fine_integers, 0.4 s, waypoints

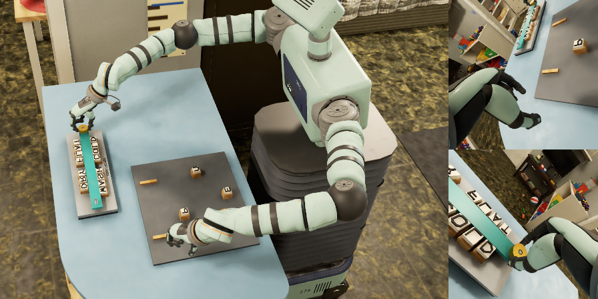R 742 -152 56, 1 0 -100, 100 5 1, 13, tips 14 22 105, 12 58 106, 5 37 59. L 556 379 105, 0 0 -100, -74 67 0, 27, tips 12 -12 104, 13 -67 105, 5 -36 62. Base. Camera 764 1157 1308, -25 -65 -72, -96 28 8
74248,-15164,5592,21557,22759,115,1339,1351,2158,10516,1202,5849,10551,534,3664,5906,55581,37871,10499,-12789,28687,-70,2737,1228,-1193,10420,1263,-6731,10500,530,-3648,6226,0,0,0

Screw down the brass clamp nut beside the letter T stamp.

74218,-15168,5612,21570,22750,111,1778,7,2022,10515,2596,6001,10553,531,3666,5849,55570,37864,10502,-12789,28687,-72,2740,1223,-1164,10421,1259,-6750,10501,492,-3655,6207,-10,2,0
